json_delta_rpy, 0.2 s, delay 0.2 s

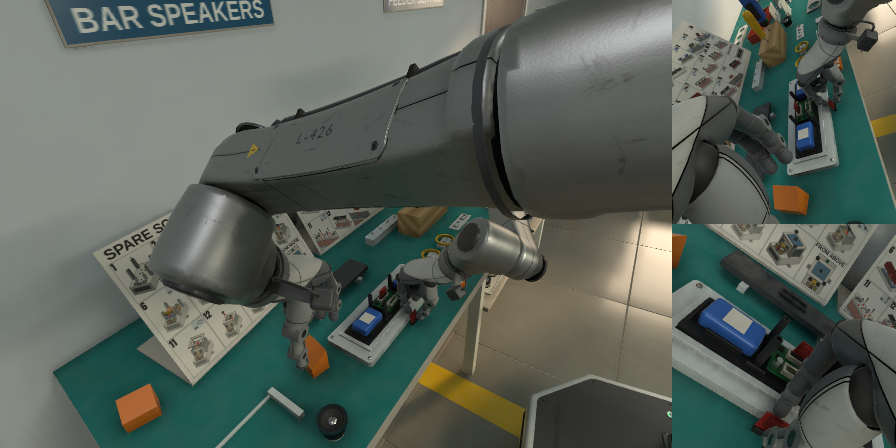R 528 211 31, 7 -2 -100, 98 -21 7, 3, tips 16 36 134, 17 64 136, 7 47 81, -11 44 72. L 566 486 218, 0 0 -100, -21 98 0, 66, tips 12 -10 134, 26 -92 135, 7 -92 135, -11 -44 71. Base. Camera 347 744 565, 48 -73 -49, -86 -49 -11

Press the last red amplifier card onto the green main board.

{"right": {"position": {"x": -1.6, "y": -0.3, "z": -0.6}}}
